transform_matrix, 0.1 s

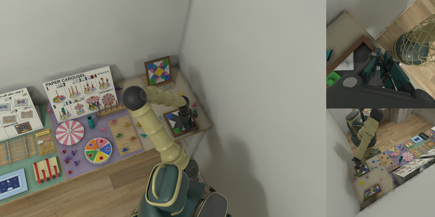R 190 -568 862, -37 5 -93, 13 99 0, 10. Base. Camera 63 311 2452, 18 -49 -85, -87 -49 10
matrix: -0.919 0.130 -0.373 0.190 0.120 0.992 0.049 -0.568 0.377 0.000 -0.926 0.862; gripper: 0.010
base: 0.000 0.000 0.000

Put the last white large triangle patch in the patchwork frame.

matrix: -0.919 0.130 -0.373 0.191 0.120 0.992 0.048 -0.568 0.376 0.000 -0.926 0.859; gripper: 0.000
